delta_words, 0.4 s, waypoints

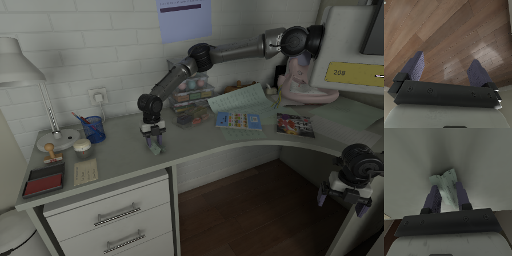R -162 490 747, 0 100 0, 90 0 44, 34. L 462 532 452, 0 100 0, 92 0 -40, 94. Camera 1263, 0 49 87, 100 0 0

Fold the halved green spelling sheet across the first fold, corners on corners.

R left 2 up 97 near 26 L right 0 tipaway 0
